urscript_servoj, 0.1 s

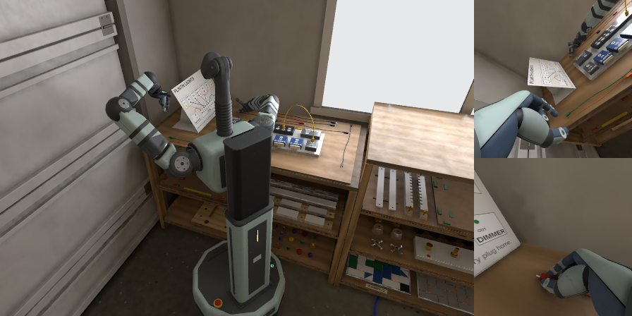R joints 94 53 48 53 8 4 3, 688 -523 23, 63 35 -69, 49 -87 1, 0, tips 14 32 104, 13 50 106, 6 37 59, -9 34 53. L joints 147 31 64 100 49 -31 -50, 480 65 308, 0 0 -100, -71 70 0, 13, tips 13 -21 104, 13 -57 105, 5 -37 62, -9 -34 55. Torso joints 643. Base. Camera -860 578 996, 67 -46 -58, -59 -81 -3
servoj([1.6452, 0.9248, 0.8346, 0.9196, 0.1424, 0.0683, 0.0441]) # right
rq_move(255) # right
set_thumb([0.014, 0.032, 0.104]) # right
set_index([0.013, 0.050, 0.106]) # right
set_middle([0.006, 0.037, 0.059]) # right
set_ring([-0.009, 0.034, 0.053]) # right
servoj([2.5696, 0.5332, 1.1220, 1.7379, 0.8566, -0.5350, -0.8707]) # left
rq_move(214) # left
set_thumb([0.013, -0.021, 0.104]) # left
set_index([0.013, -0.057, 0.105]) # left
set_middle([0.005, -0.037, 0.062]) # left
set_ring([-0.009, -0.034, 0.055]) # left
set_torso([0.643])
set_base([0.000, 0.000, 0.0000])

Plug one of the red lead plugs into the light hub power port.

servoj([1.6395, 0.9215, 0.8343, 0.9143, 0.1433, 0.0639, 0.0458]) # right
set_thumb([0.019, 0.068, 0.081]) # right
set_index([0.022, 0.013, 0.080]) # right
set_middle([0.006, 0.037, 0.057]) # right
set_ring([-0.009, 0.034, 0.051]) # right
servoj([2.5689, 0.5318, 1.1217, 1.7359, 0.8562, -0.5353, -0.8711]) # left
rq_move(213) # left
set_thumb([0.013, -0.021, 0.105]) # left
set_index([0.013, -0.058, 0.105]) # left
